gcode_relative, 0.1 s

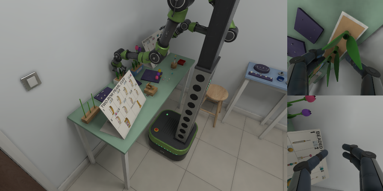R 381 -213 384, 98 2 -18, 18 0 98, 36, tips 0 -27 145, 12 26 147, -12 26 147. L 559 184 95, -7 -35 -94, 89 40 -21, 50, tips 0 34 145, 12 -34 146, -12 -32 146. Base. Camera -267 1138 983, 38 -62 -68, -84 -54 3

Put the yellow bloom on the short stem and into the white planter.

T1 G91 G1 X0.0 Y0.0 Z0.0 A0.0 B0.0 C0.0 S35.8
T2 G91 G1 X0.0 Y0.0 Z0.0 A0.0 B0.0 C0.0 S56.2
T2 M100 (middle) 0.0 -1.2 0.3
